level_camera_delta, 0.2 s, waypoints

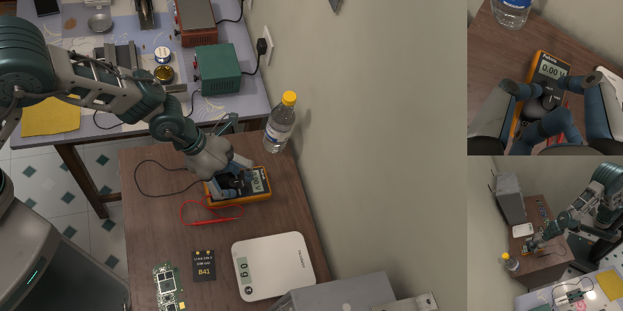R 72 869 407, 57 82 -9, -15 0 -99, 38, tips 0 -20 157, 39 0 158, 0 37 158, 23 0 98. Camera 923, 7 88 47, 100 -8 0

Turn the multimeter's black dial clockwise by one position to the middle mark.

R494469501500499500499t500500500i500500500m500501500r500500500
